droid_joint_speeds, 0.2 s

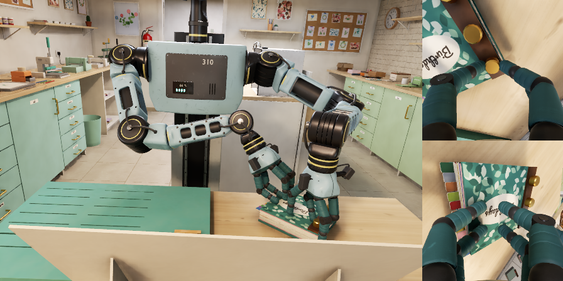R joints 44 -10 -75 88 20 -71 33, 390 248 59, 39 51 -76, 47 61 65, 14, tips 19 -15 131, 19 15 131, -19 15 131, -19 -15 131. L joints 56 51 -57 92 -111 95 54, 504 287 58, 1 0 -100, 94 35 1, 15, tips 20 15 131, 19 -16 131, -19 -56 131, -19 56 131. Torso joints 684. Base. Camera 1062 40 441, -94 2 -33, 0 100 4

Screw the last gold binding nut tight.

[0.00, 0.00, 0.00, 0.00, 0.00, 0.00, 0.00, 0.75, 0.000, 0.000, 0.000, 0.000, 0.000, 0.000, 0.000, 0.000, 0.000, 0.000, 0.000, 0.000, 0.04, 0.11, -0.09, 0.14, 0.09, -0.05, -1.39, 1.00, 0.000, 0.000, 0.000, 0.000, 0.000, 0.000, 0.000, 0.000, 0.000, 0.000, 0.000, 0.000, 0.000, 0.000, 0.000, 0.00]
